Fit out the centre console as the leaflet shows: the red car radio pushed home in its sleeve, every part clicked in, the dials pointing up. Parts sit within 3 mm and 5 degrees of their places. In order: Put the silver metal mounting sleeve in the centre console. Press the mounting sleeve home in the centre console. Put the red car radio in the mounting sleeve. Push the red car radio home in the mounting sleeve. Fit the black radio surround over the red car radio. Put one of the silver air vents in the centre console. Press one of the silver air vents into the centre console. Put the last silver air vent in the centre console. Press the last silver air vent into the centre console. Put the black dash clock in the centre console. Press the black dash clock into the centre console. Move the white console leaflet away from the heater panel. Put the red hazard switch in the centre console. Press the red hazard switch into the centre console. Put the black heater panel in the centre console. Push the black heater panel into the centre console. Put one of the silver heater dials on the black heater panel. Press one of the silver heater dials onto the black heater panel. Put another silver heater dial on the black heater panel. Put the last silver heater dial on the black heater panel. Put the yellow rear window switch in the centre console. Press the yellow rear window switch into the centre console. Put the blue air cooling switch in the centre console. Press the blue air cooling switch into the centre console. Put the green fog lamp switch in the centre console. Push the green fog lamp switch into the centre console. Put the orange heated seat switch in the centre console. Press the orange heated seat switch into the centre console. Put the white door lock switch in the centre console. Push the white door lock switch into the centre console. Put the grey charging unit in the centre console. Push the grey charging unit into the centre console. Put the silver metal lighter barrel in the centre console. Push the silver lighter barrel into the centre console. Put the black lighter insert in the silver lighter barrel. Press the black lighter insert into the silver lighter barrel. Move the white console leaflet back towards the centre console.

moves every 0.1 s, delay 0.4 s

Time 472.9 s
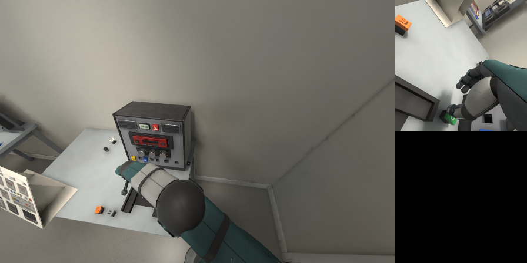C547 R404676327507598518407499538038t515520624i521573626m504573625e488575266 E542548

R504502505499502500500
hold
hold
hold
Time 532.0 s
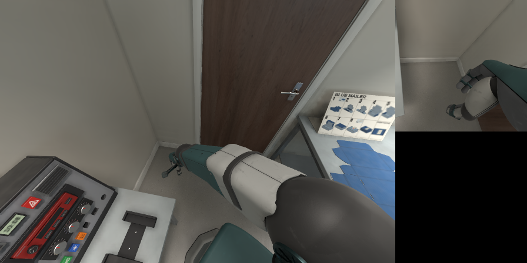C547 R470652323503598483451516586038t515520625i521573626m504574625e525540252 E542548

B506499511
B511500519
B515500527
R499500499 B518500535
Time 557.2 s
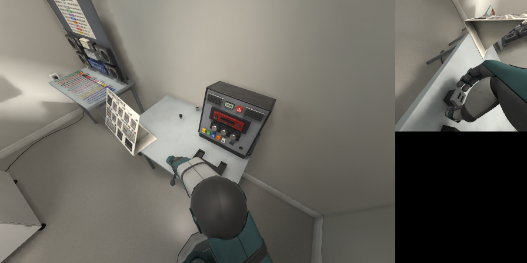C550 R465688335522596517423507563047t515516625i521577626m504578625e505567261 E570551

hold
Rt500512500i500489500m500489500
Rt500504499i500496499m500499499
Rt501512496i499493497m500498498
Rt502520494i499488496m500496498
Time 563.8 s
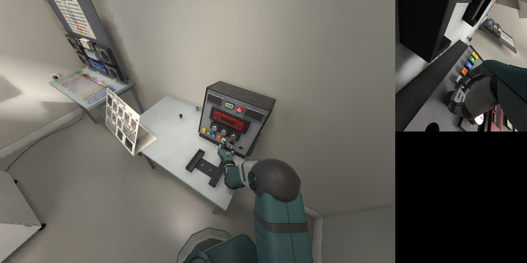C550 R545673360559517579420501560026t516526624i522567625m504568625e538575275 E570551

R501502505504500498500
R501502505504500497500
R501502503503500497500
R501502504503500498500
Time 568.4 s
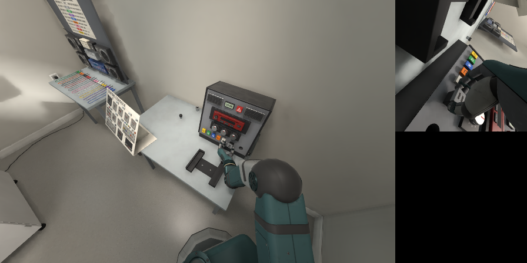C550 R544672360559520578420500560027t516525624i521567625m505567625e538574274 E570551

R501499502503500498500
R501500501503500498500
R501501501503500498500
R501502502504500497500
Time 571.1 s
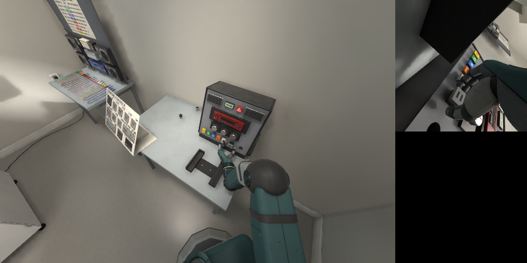C550 R545674361559502580420501559043t516518625i521576626m504575625e538583278 E570551

Rt499500500
hold
Rt500512500i500488500m500489500
Rt500506499i500496499m500499500
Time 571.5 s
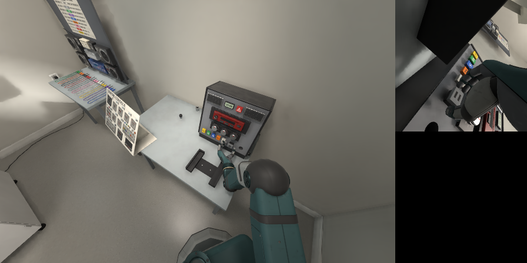C550 R545673360559502581419501559043t516518625i521576626m504575625e538582278 E570551

Rt500504500i500496500m500497500
Ri500499500m500495500
R500501501t500499500i500501500m500495500
R501501502i500501500m500495500
R502501502t501509498i500495499m500499499
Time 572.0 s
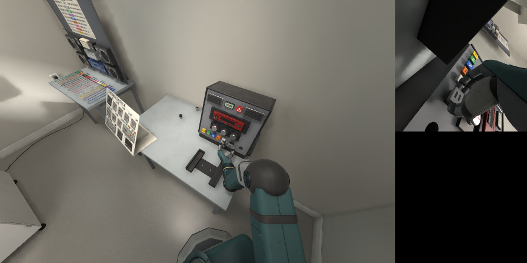C550 R545673360559502581419501559031t515524624i521570625m504571625e538582278 E570551

Rt501517496i499489497m500498498
Rt502523494i499485496m501495498
R500500501i499487497m501494498
Rt502520495
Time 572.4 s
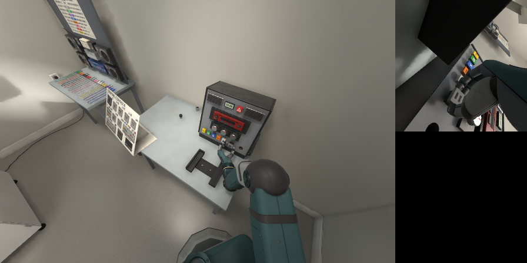C550 R545674361559502581419501559031t515522624i521570625m504567626e538582278 E570551

Rt501510498i500494499m500497499
Rt500500499i500500499m499500500
Rt500498500i500502500m500502500
Rt500496500i500504500m500505500
Rt500495500i500507500m500507500
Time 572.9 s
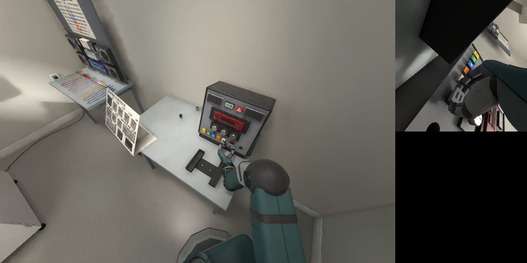C550 R545674361559502581419501559027t515525624i521567625m504568625e538583279 E570551

Rt501494500
Rt501497500i500504500
hold
R498499497
R495497492500499500500
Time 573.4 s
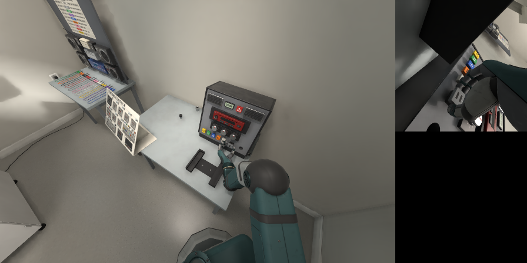C550 R545674361559502580419501559036t514521624i521572625m504572625e538583278 E570551

R493496488
R493496487500499500500
R494497490501499500500
hold
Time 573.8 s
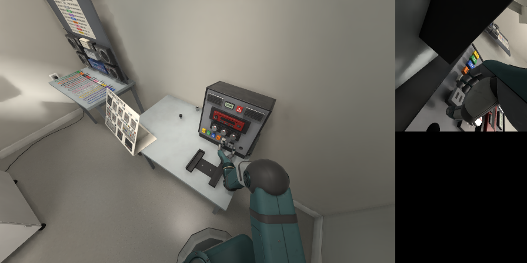C550 R545674361559502581419501559042t515518624i521575625m504576625e538582278 E570551

R499500499500500500500
hold
R500500500
R501499500t500505500i500496500m500496500
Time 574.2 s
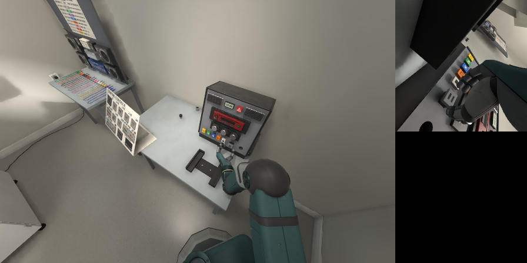C550 R542672356558502582418501558042t515518624i521575625m504576625e536580277 E570551

R503498499
R504497498500501500500t500505500i500496500m500496500
R504496498t500504500i500496500m500496500
R504497500i500496500m500496500
R504500503500501500500t500503500i500496500m500496500
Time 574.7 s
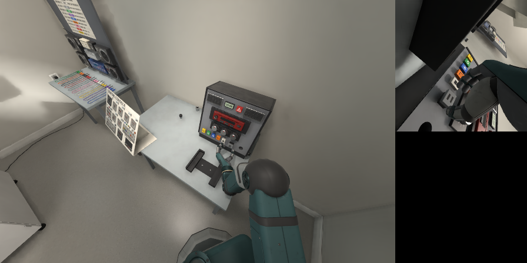C550 R542672356558502582418501558041t515519624i521575625m504575625e536580277 E570551

R505501505t500503500i500496500m500496500
R505502506500501500500t500503500i500496500m500496500
R504502506t500503500i500496500m500496500
R504503506500501500500t500503500i500496500m500496500
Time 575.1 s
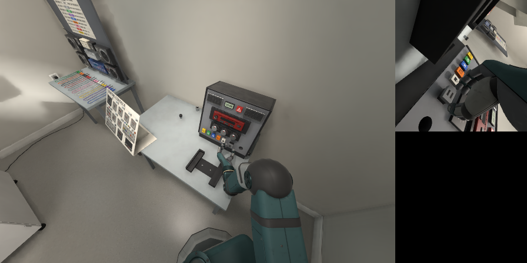C550 R544671355558502581419501558030t515525624i521569625m504569625e537579277 E570551

R504502506t500504500i500496500m500496500
R504502506t499501500i500496500m500496500
R503502505t499498500i500495500m500495500
R504502505500501500500t500499500i500498500m500498500
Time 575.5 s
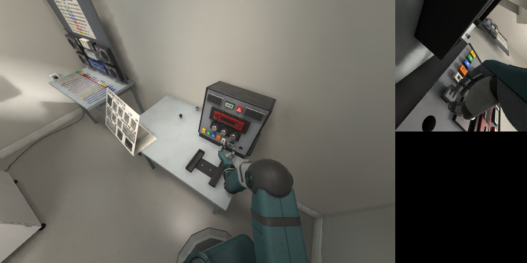C550 R545671358559502580420501559022t516528624i521564625m504564625e538580277 E570551

R505502506t500506499i500498499
R506502506t501514497i500494498m500498499
R507502505t502520493i500490496m501495497
Rt502517494i500489496m501495497
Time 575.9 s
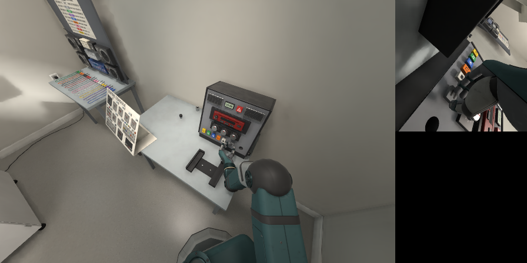C550 R547672360560502580420501560015t515530624i521559625m504559625e539581278 E570551

Rm500496498
Rm500498500
R506502504
Rt501508497i499491497m500499500
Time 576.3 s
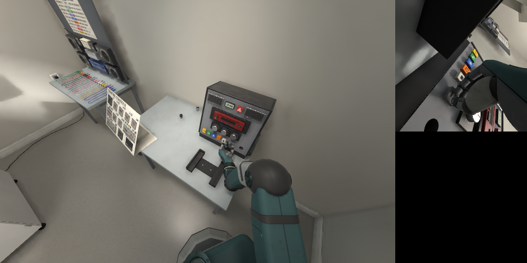C550 R547672361560502580420501560000t516541621i520556624m504556624e539582279 E570551

R506502504m500498499
hold
R505501503i500491497m500499500
R501499497500500500500t501499500i501499500m500505502
R498496489499499500500t500483503i501513502m500512502
R500493481498500501500t500472504i501523502m500524502
R507491476497502504500t499474503i500522501
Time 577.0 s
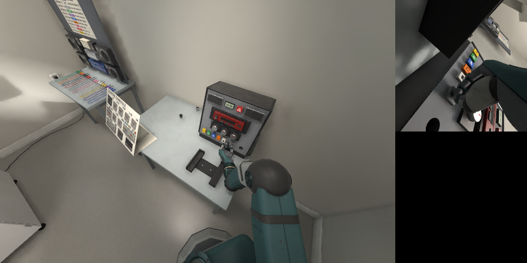C550 R547673361560502580420501560000t515545620i520554623m504552622e539582279 E570551

R519491473495504507500m500514500
R530490471494507510500t500494500m500505500
R540487468494510512500i500501500
R546485467495512514500
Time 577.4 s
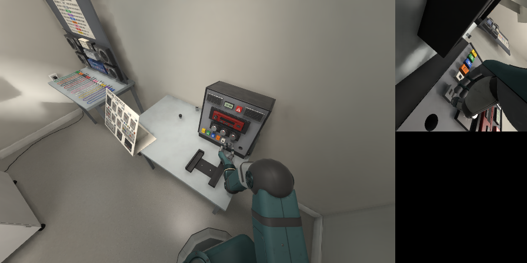C550 R546671356560504580420501560019t516531623i521565625m504564625e538579277 E570551

R551484468497514515500
R552483470498515515500
R553481472499515515500
R554480473501516515500
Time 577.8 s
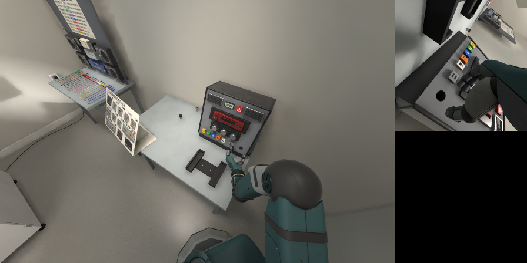C550 R557667344565518574426496567047t515516624i521578625m504578625e544568270 E570551

R554480473501516515500
R553479473501516514500
R551476471502517514500
R551474469502517514500
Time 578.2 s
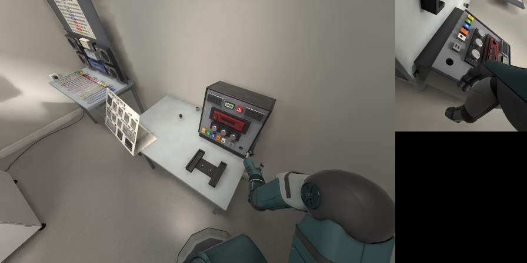C550 R578661331573536559443483581047t515516624i521578625m504578625e553556259 E570551

R549473467501517514500
R547474465501517514500
R544476462501517513500
R542477459500517513500
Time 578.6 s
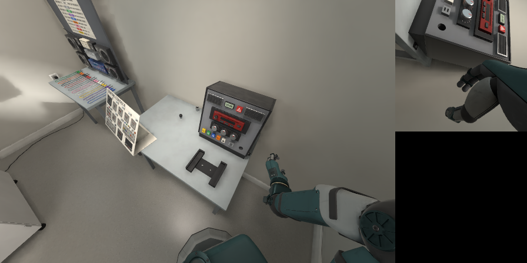C550 R599652319575551542468472591047t515516624i521578625m504578625e559547245 E570551

R539477455500517513500
R536477452500518512500
R532479450501518512500
R531479449501518512500
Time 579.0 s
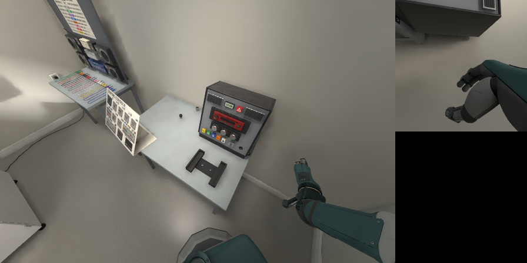C550 R618642304571565525497467594047t515516624i521578625m504578625e559538228 E570551

R529480447501519511500
R528480445502519510500
R528481444503519508500
R528482444504519507500
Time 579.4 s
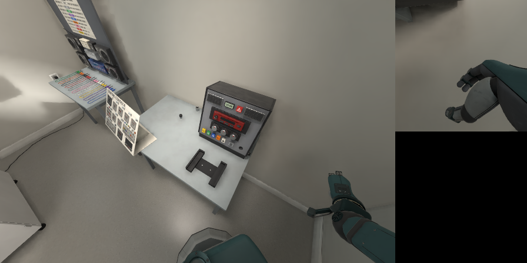C550 R632634285562578509527468591047t515516624i521578625m504578625e553533213 E570551

R528483444505520506500
R528484443505520505500
R527484442506520503500
R525485444506519502500
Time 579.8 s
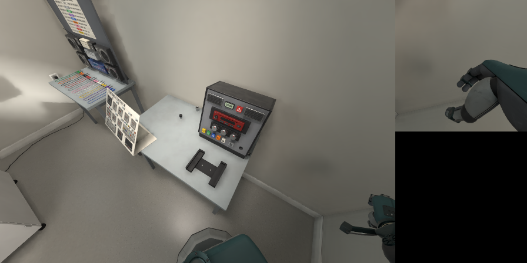C550 R642626263551586497554471579047t515516624i521578625m504578625e545531204 E570551

R517490462503512501500
hold
hold
hold
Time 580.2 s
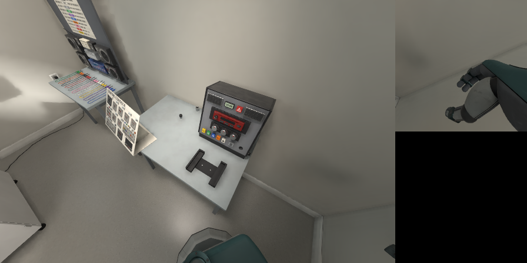C550 R652620241542590492576470558047t515516624i521578625m504578625e541531201 E570551

R501500498
hold
R501500499
R501500499
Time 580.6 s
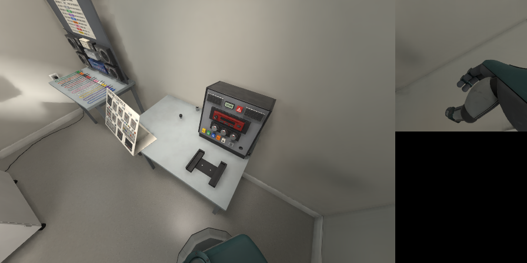C550 R656617231540591490582469548047t515516624i521578625m504578625e541531200 E570551

hold
hold
hold
B500500501
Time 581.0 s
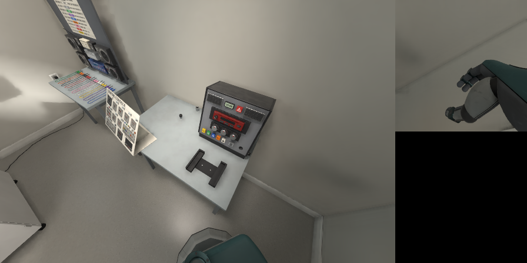C550 R657617231540591489582469548047t515516624i521578625m504578625e541531201 E570551

B500500504
B500500509
B500500514
B500500518
B500500522
B500500527
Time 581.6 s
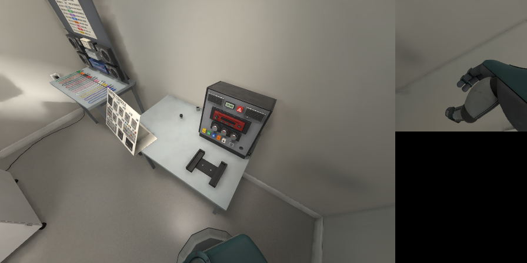C550 R657617231540591489582469548047t515516624i521578625m504578625e541531201 E570551

B500500532
R500500501 B500500536
B500500540
B500500544
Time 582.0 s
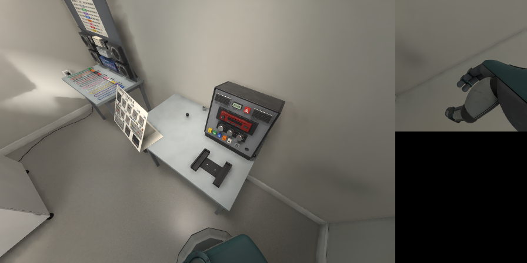C550 R657617231540591489582469548047t515516624i521578625m504578625e541531200 E570551

B500500548
B500500552
B500500555
B500500559
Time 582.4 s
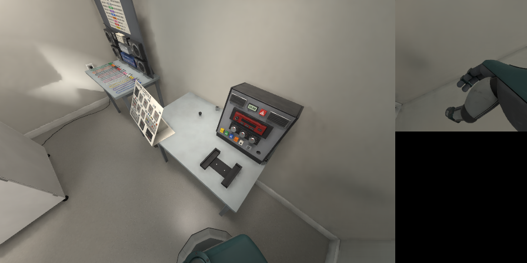C550 R657617231540591490582469548047t515516624i521578625m504578625e541531200 E570551

B500500562
B500500566
B500500569
B500500572
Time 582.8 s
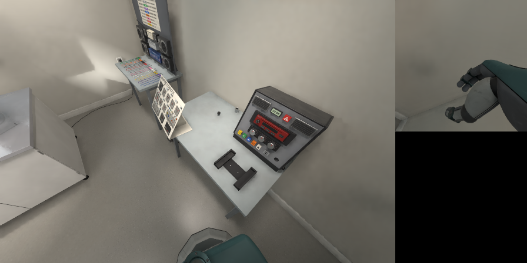C550 R657617231540591490582469548047t515516624i521578625m504578625e541531200 E570551

R500500501 B500500574
B500500577
B500500580
B500500581
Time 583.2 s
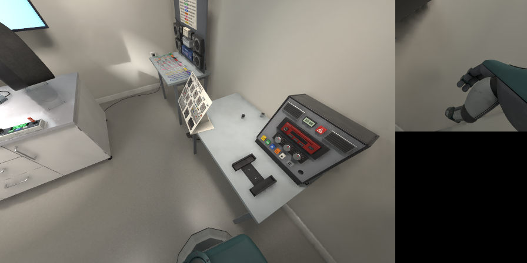C550 R657617231540591490582469548047t515516624i521578625m504578625e541531200 E570551

B500500583
B500500584
B500500586
B500500587
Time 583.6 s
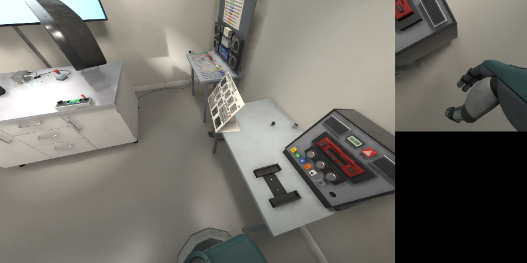C550 R657617231540591490582469549047t515516624i521578625m504578625e541531200 E570551

B500500589
B500500589
B500500590
B500500590
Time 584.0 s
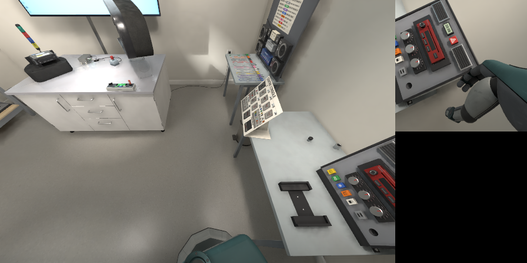C550 R657617231540591490582469549047t515516624i521578625m504578625e541531200 E570551

B500500590
B500500590
B500500589
B500500588
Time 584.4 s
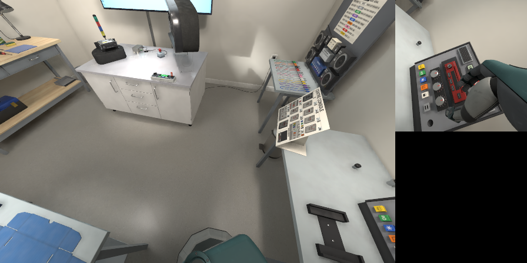C550 R657617231540591490582469549047t515516624i521578625m504578625e541531200 E570551

B500500587
B500500586
B500500584
B500500583
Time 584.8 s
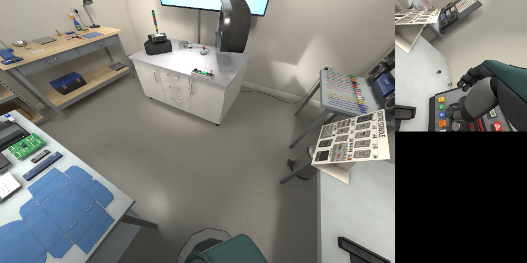C550 R657617231540591490582469549047t515516624i521578625m504578625e541531200 E570551

B500500581
B500500579
B500500576
B500500574
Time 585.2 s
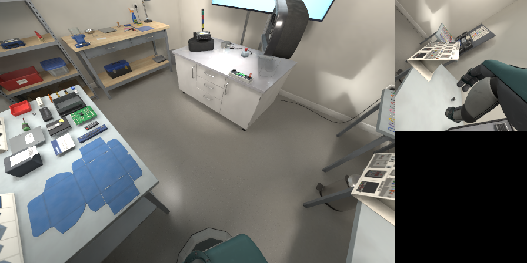C550 R657617231540591490582469549047t515516624i521578625m504578625e541531200 E570551

B500500571
B500500569
B500500565
B500500561
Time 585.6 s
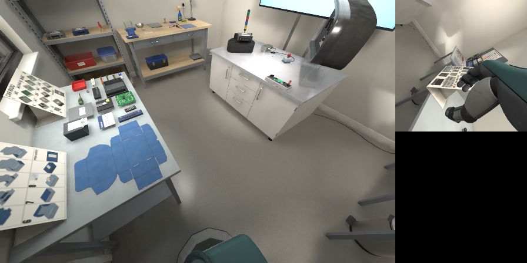C550 R657617231540591490582469549047t515516624i521578625m504578625e541531200 E570551

B500500558
B500500555
R500500500 B500500551
R500500499 B500500547
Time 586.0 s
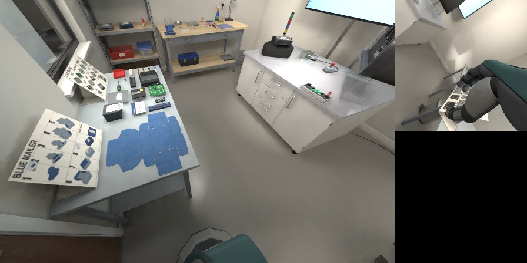C550 R657617231540591490582469549047t515516624i521578625m504578625e541531200 E570551

B500500543
B500500539
B500500535
B500500530
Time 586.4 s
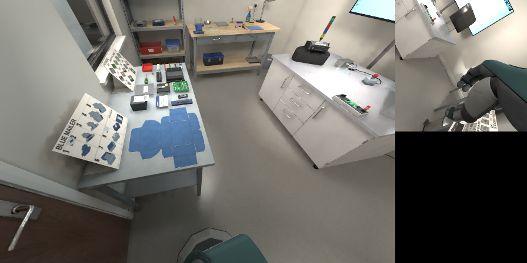C550 R657617231540591490582469548047t515516624i521578625m504578625e541531200 E570551

B500500526
B500500521
B500500517
R500500499 B500500512
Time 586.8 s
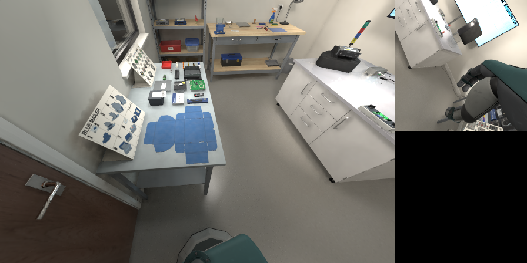C550 R657617231540591489582469548047t515516624i521578625m504578625e541531200 E570551

B500500507
hold
B503500499
B508500496
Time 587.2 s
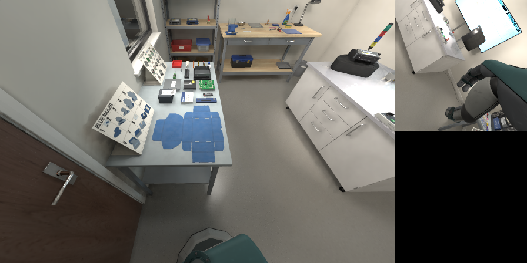C550 R657617231540591489582469548047t515516624i521578625m504578625e541531201 E570551

B514500493
B520500489
B526500486
B531500483
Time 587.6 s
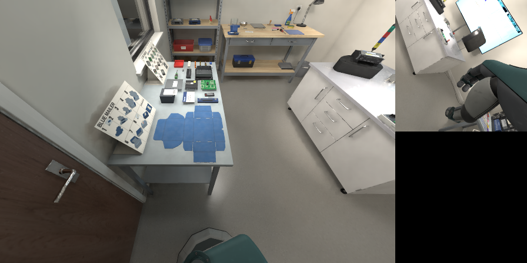C550 R657617231540591489582469548047t515516624i521578625m504578625e541531201 E570551

B536499480
B542499477
B547499476
B551499474
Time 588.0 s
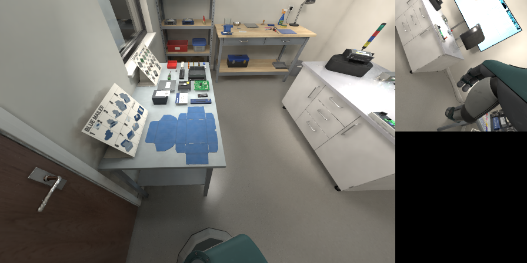C550 R657617231540591489582469548047t515516624i521578625m504578625e540531200 E570551

R501500499 B556499471
B559498469
R501500499501500500500 B563498467
B567498466
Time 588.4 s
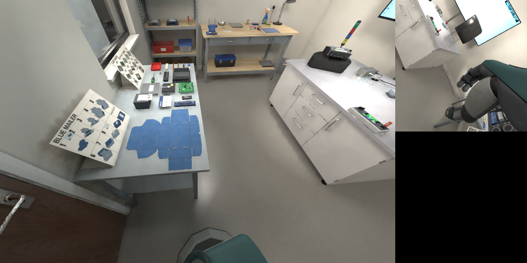C550 R657617231540591489582469548047t515516624i521578625m504578625e538531200 E570551

R501501500500500500500 B569498466
B571498463
B573497462
B575497461
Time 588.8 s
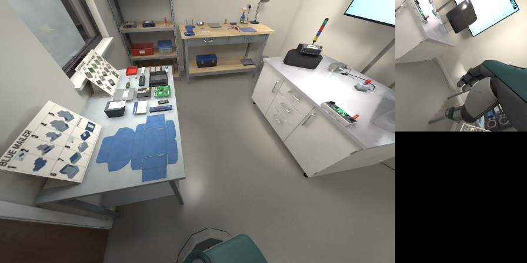C550 R657617231540591490582469548047t515516624i521578625m504578625e538531200 E570551

B575497462
B576497462
B576497461
B576497462
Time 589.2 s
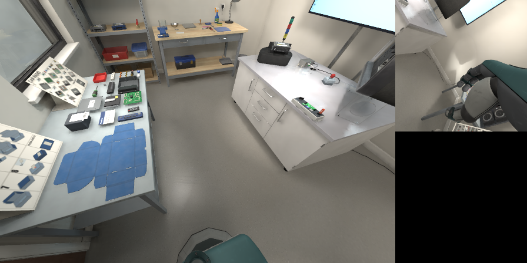C550 R657617231540591489582469548047t515516624i521578625m504578625e538531199 E570551

B574497463
R499499499 B573497463
B571497464
B569498466
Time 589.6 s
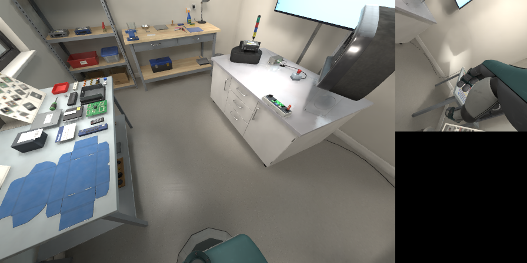C550 R657617231540591489582469548047t515516624i521578625m504578625e537531199 E570551

B566498468
B563498467
B559498469
B555498472
